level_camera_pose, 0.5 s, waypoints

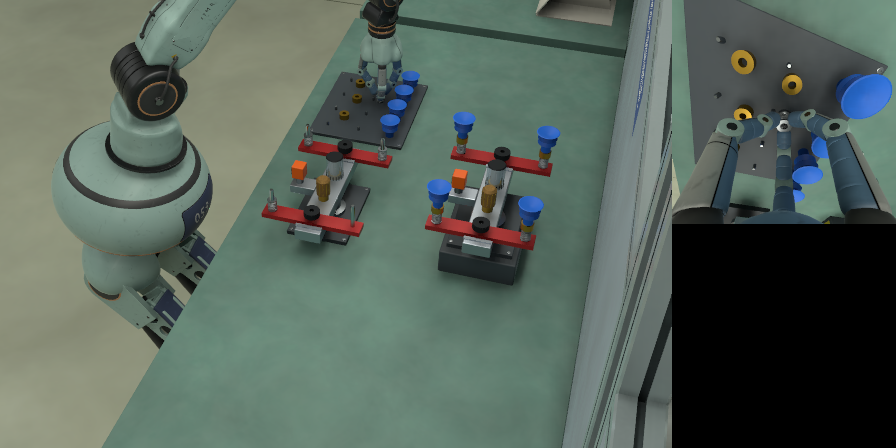R 89 1193 1790, 0 100 0, 88 0 -47, 12, tips 0 -13 146, 12 7 146, -12 7 146. Base. Camera 1230, -1 66 75, 100 1 0
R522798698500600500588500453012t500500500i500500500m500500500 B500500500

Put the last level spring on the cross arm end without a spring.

R524777697500600501589500455000t500512494i485492491m516490491
